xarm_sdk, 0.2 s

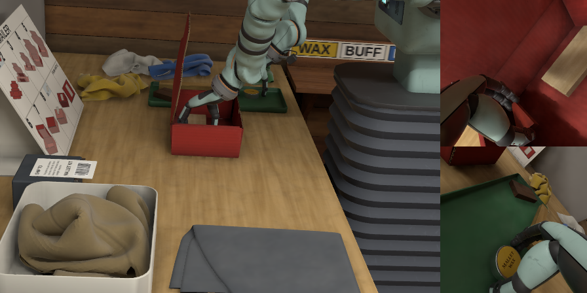R 336 -344 16, 0 0 -100, 100 0 0, 62, tips 12 2 104, 17 76 105, 3 76 105. L 496 35 44, 0 0 -100, -99 16 0, 40, tips 13 -12 104, 19 -67 105, 4 -63 105. Base. Camera 569 1490 645, -8 -91 -40, -100 5 7
right.set_servo_cartesian([335.7, -343.5, 15.8, 179.9, -0.1, 89.9])
right.set_gripper_position(649)
right.move_thumb(12.2, 1.9, 104.4)
right.move_index(17.5, 76.1, 105.1)
right.move_middle(3.4, 76.1, 105.0)
left.set_servo_cartesian([495.9, 34.7, 44.1, 179.8, -0.2, -99.4])
left.set_gripper_position(427)
left.move_thumb(13.4, -11.7, 104.3)
left.move_index(18.6, -66.6, 105.3)
left.move_middle(3.7, -63.0, 104.9)
base.move(0.0, 0.0, 0.0)

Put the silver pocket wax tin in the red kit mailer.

right.set_servo_cartesian([334.5, -343.3, 14.2, 180.0, -0.1, 89.9])
right.set_gripper_position(654)
right.move_thumb(12.3, 1.9, 104.4)
right.move_index(17.5, 76.3, 105.1)
right.move_middle(3.4, 76.6, 105.3)
left.set_servo_cartesian([496.3, 34.9, 28.0, 180.2, -0.3, -99.6])
left.set_gripper_position(273)
left.move_thumb(13.4, -20.6, 103.6)
left.move_index(17.6, -58.0, 104.2)
left.move_middle(4.1, -62.5, 104.8)
